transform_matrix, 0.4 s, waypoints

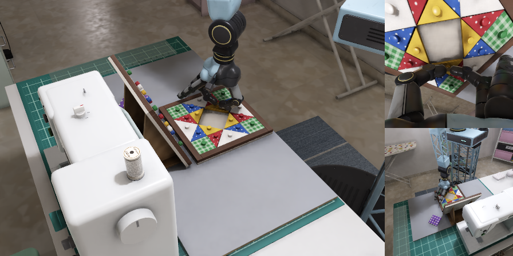R 480 179 47, 8 0 -100, 99 8 8, 5, tips 0 -17 158, 30 116 165, 0 12 161, -30 109 168. Camera 7 1019 863, 41 -60 -69, -84 -55 -2
matrix: -0.078 0.994 0.080 0.480 0.997 0.078 0.004 0.179 -0.002 0.080 -0.997 0.047; gripper: 0.005; thumb: 0.000 -0.017 0.158; index: 0.030 0.116 0.165; middle: 0.000 0.012 0.161; ring: -0.030 0.109 0.168

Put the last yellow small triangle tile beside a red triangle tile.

matrix: -0.078 0.994 0.081 0.481 0.997 0.078 0.004 0.177 -0.002 0.081 -0.997 0.046; gripper: 0.007; thumb: 0.000 -0.018 0.158; index: 0.030 0.117 0.164; middle: 0.000 0.013 0.161
